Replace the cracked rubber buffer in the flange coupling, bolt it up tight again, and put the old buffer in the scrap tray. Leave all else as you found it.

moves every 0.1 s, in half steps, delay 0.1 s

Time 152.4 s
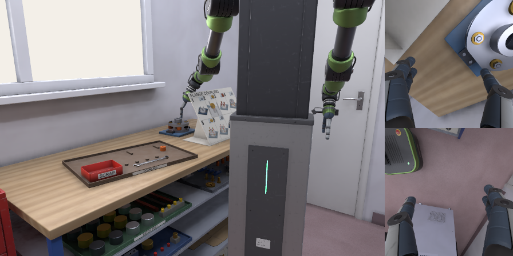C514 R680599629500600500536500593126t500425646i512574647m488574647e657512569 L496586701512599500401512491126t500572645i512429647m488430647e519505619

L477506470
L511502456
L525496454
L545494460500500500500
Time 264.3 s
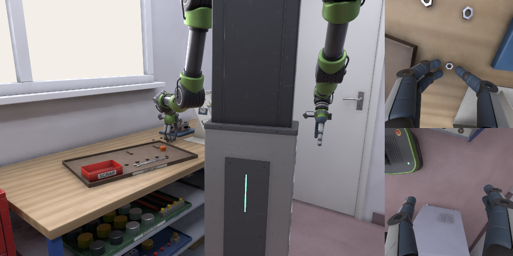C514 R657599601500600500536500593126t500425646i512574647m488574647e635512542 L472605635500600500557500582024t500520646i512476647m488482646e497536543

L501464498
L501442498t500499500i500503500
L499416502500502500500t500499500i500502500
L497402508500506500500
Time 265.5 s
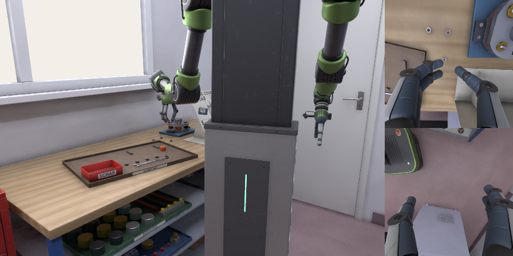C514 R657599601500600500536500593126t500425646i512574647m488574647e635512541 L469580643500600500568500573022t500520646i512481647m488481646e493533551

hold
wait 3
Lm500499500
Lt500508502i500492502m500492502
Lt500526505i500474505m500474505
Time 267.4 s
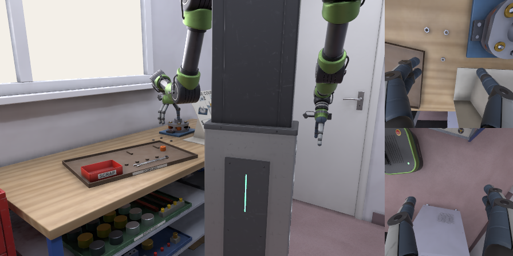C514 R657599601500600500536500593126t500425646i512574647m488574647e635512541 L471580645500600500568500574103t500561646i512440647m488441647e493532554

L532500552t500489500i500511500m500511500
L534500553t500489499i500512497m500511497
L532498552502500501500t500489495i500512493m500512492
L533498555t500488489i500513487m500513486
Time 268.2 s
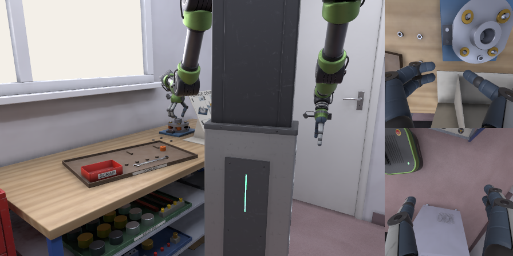C514 R657599601500600500536500593126t500425646i512574647m488574647e635512541 L481581664500600500568500573043t500531631i512471631m488471631e494524568

L532498552t500492499i500506499m500506499
L532498552t500494500i500505500m500506500
L528498547t500499500i500501500m500501500
L525498537t500495497i500504498m500504498
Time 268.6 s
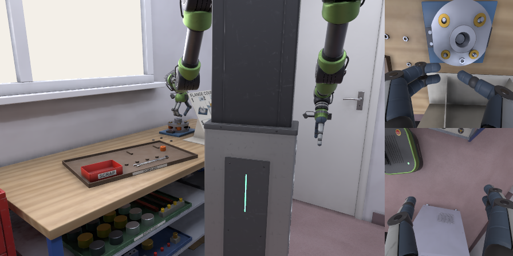C514 R657599601500600500536500593126t500425646i512574647m488574647e635512541 L487581673500600500568500574025t500522630i512479631m488480631e495518577

L519498525t500497500i500503500m500502500
L511498512t500494497i500504498m500504498
Lt500490495i500508497m500508497
Lt500501501i500500501m500500501
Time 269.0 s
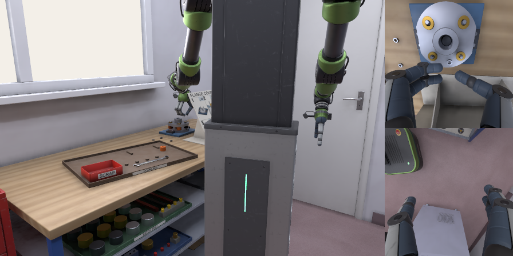C514 R657599601500600500536500593126t500425646i512574647m488574647e635512541 L489582678500600500568500573017t500517628i512483629m488483629e495516580

hold
Lm500496502
hold
hold
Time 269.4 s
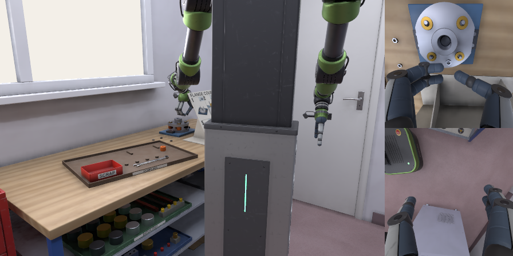C514 R657599601500600500536500593126t500425646i512574647m488574647e635512541 L489582678500600500568500573019t500519629i512482631m488483631e495516580

L502504497
L502512497500498500500
L502524497500496500500
L501532496500494500500
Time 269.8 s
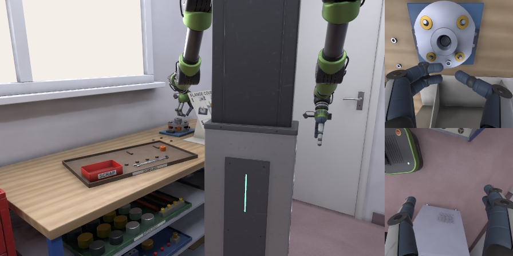C514 R657599601500600500536500593126t500425646i512574647m488574647e635512541 L490584678500600500567500574020t500519629i512482631m488482631e495515580

L500534497
L501534496
L501528498500498500500
L502522497
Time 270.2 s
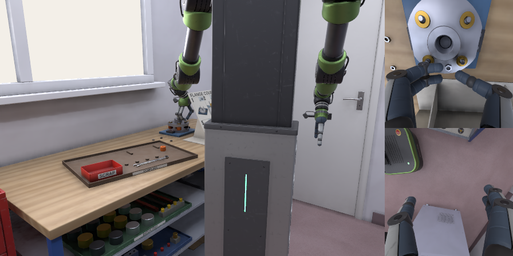C514 R657599601500600500536500593126t500425646i512574647m488574647e635512541 L490590678500600500566500576020t500519629i512482631m488482631e495514582

L501514498
L501510496
L501504496
hold
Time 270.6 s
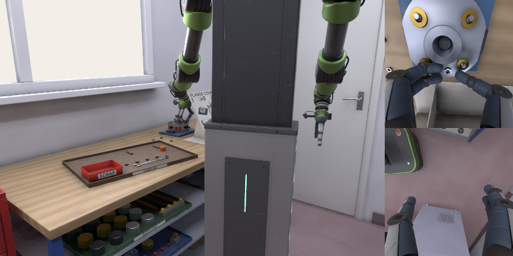C514 R657599601500600500536500593126t500425646i512574647m488574647e635512541 L490592678500600500565500576020t500519629i512482630m488482631e495513583

hold
Lt500496500i500504500m500504500
Lt500495500m500505500
Lt500495500m500505500
Lt500495500i500505500m500505500
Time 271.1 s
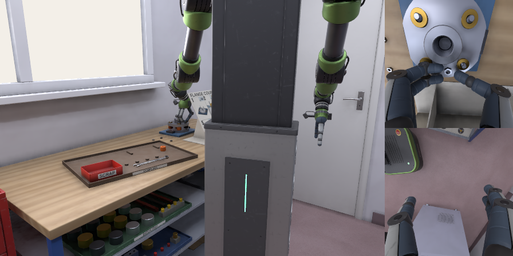C514 R657599601500600500536500593126t500425646i512574647m488574647e635512541 L489592678499600500565501576013t500516629i512484630m488486631e495513583

Lt500495500i500504500m500505500
Lt500495500i500504501m500505500
Lt500495500i500504501m500505500
Lt500495500i500504501m500505500
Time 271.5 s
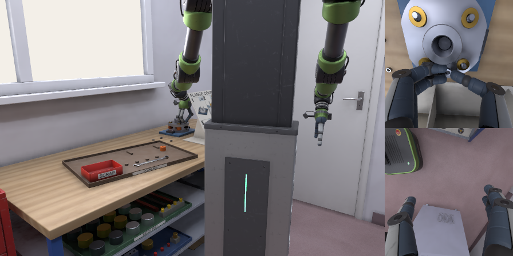C514 R657599601500600500536500593126t500425646i512574647m488574647e635512541 L490593678500600500565500576002t500510629i512490630m488491631e495513583

L501498496t500499499i500501499m500501499
Lt500498498i500502498m500502498
Lt500498498
L501496498t500495498i500504498m500504498
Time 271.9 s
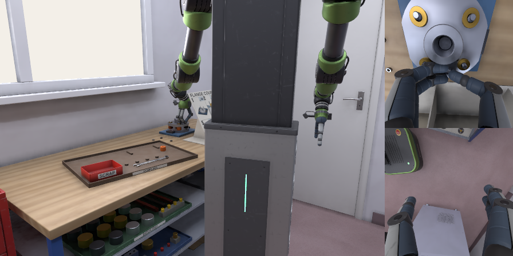C514 R657599601500600500536500593126t500425646i512574647m488574647e635512541 L490592678500600500565500576000t500508628i512491631m488492631e495513583

L502492497m500505498
L501484496
L501472496t500494497i500505497m500506497
L501458496
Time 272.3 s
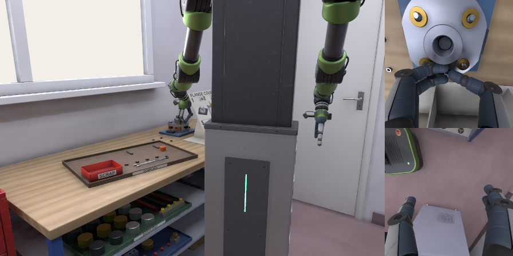C514 R657599601500600500536500593126t500425646i512574647m488574647e635512541 L490591678500600500565500576000t500508629i512491631m488493631e495514582

L501450498t500493495i500506497
L502454497
L502464497t500492494m500506497
L502478497
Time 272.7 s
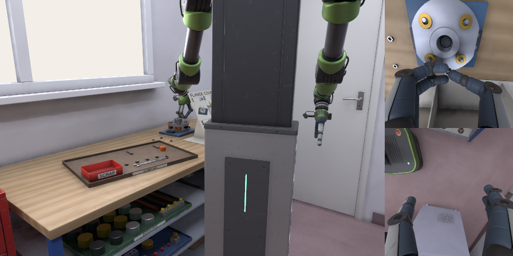C514 R657599601500600500536500593126t500425646i512574647m488574647e635512541 L490584678500600500565500576000t500508629i512491631m488493631e495516580

hold
hold
L500496497
hold
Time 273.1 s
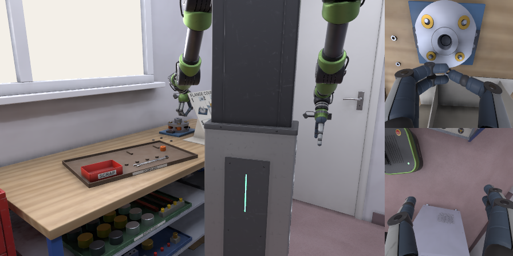C514 R657599601500600500536500593126t500425646i512574647m488574647e635512541 L490582678500600500565500576000t500508629i512491631m488493631e495516580

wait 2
L493496485
L483496469
L464498443503500500500
L448500420
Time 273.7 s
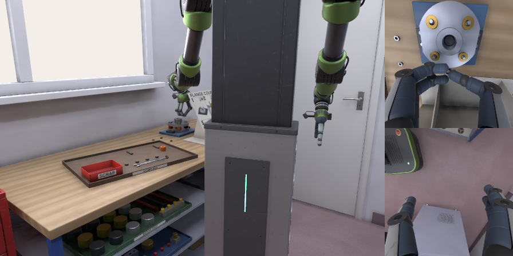C514 R657599601500600500536500593126t500425646i512574647m488574647e635512541 L486582673500600501565499576000t500508629i512491631m488493631e495519576

L434506403
L428514396
L426528400
L430540407497500500500
